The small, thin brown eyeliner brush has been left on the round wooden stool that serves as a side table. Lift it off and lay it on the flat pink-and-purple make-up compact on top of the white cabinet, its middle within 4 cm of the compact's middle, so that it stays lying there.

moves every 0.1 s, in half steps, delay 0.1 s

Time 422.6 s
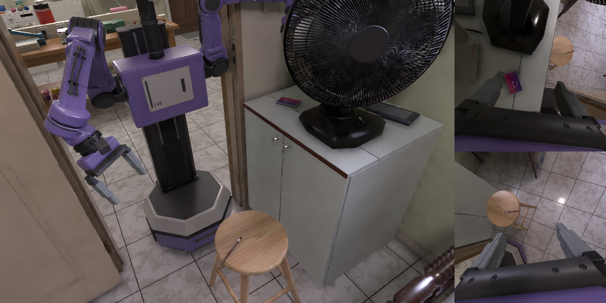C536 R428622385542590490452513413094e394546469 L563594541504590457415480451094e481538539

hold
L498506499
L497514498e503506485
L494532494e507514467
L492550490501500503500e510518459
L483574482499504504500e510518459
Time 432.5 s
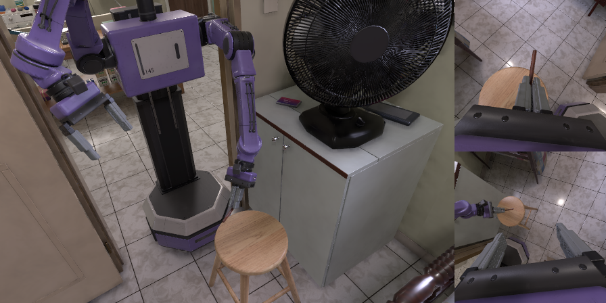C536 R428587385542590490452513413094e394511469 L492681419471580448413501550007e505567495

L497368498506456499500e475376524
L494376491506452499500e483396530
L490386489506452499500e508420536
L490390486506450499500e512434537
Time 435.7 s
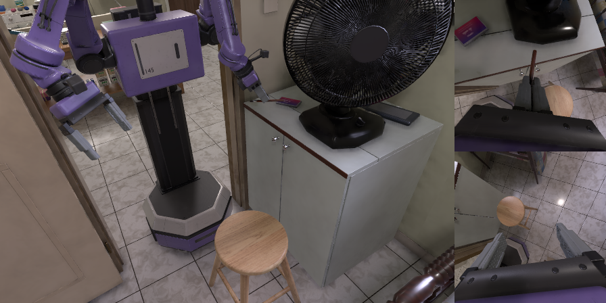C536 R428587385542590490452513413094e394511469 L529621494553584506512500401007e484505534

L552530596503452495500
L551532598503450495500
L554534600503452495500e524520468
L557538607503452495500e529526464
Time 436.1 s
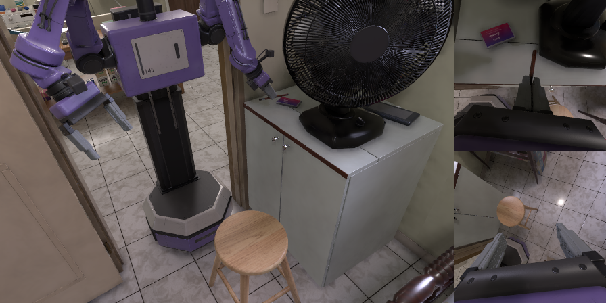C536 R428587385542590490452513413094e394511469 L537626510552583522539500408007e487507531

L561542612503454495500
L563548615503460495500
L564554614503466495500e548548445
L561558607502474497500e544560436
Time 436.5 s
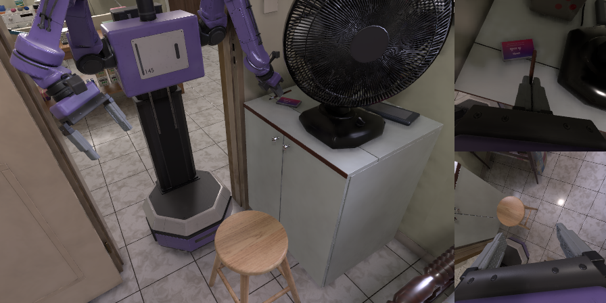C536 R428587385542590490452513413094e394512469 L547633528546581537562500422007e493512525

L556560594502482497500e541568434
L546558573501490498500e534572436
L533554552
L521546533
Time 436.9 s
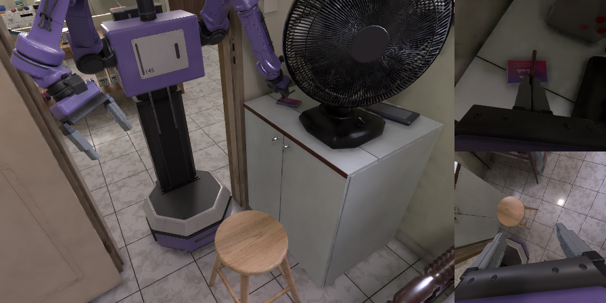C536 R428587385542590490452513413094e394511469 L556643544542580543572500431007e500522515

L513538520500500500500
L508526510
L507518504
hold
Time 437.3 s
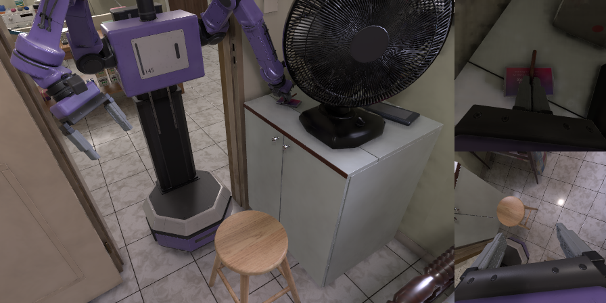C536 R428587385542590490452513413094e394511469 L559650549541580544572500431007e502531508

hold
hold
hold
L500500500500500500519
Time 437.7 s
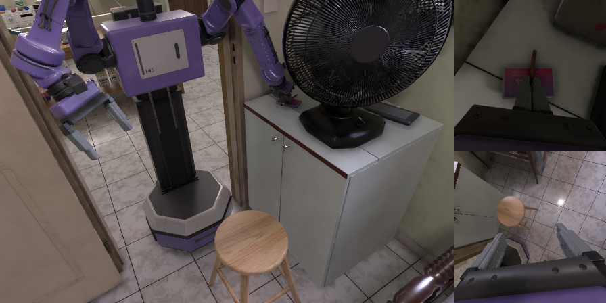C536 R428587385542590490452513413094e394511469 L560651549541580544572500431007e503533507

hold
hold
hold
L498496499
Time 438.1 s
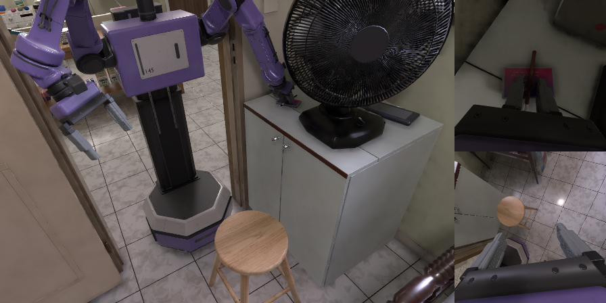C536 R428587385542590490452513413094e394511469 L560651549541580544572500431026e503533507

L495488497
L491474492500500500507
L485456483
L478438469500500500509
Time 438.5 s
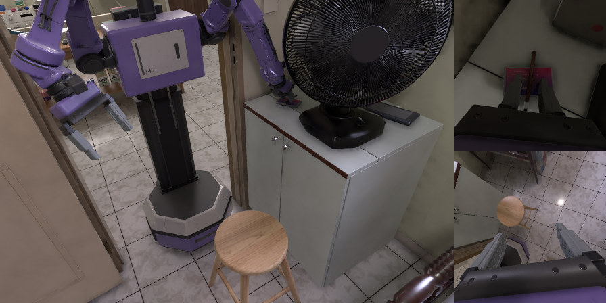C536 R428587385542590490452513413094e394511469 L559648548541580544572500431033e502531508

L469424453
L460420440500500500509
L461428436
L465442444500500500509
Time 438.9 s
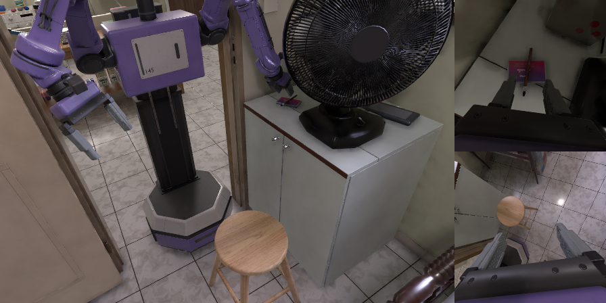C536 R428587385542590490452513413094e394511469 L554636540542580543572500431051e499517520

L474462456
L484478470
L491490485
hold
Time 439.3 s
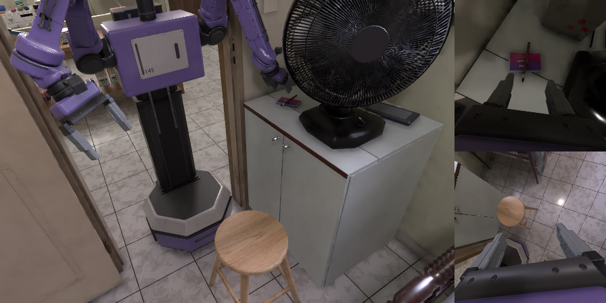C536 R428587385542590490452513413094e394511469 L550630533542580543572500431060e495511527

hold
hold
hold
hold
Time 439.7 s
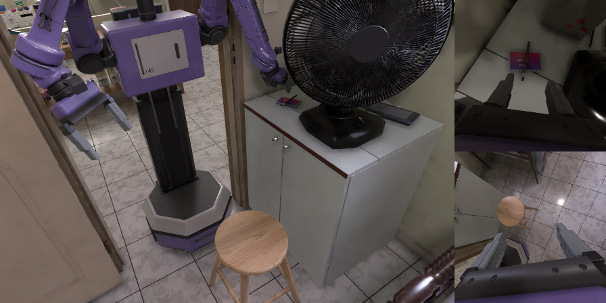C536 R428587385542590490452513413094e394511469 L550630533542580543572500431060e494510527

hold
hold
hold
hold
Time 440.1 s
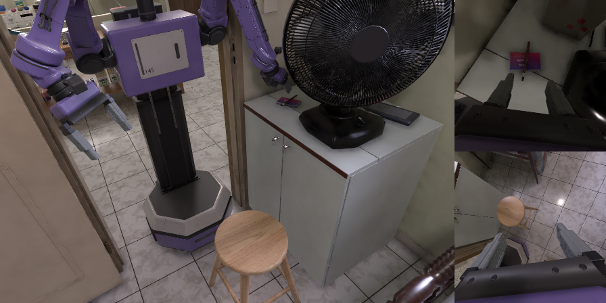C536 R428587385542590490452513413094e394511469 L550630533542580543572500431060e494510527

done
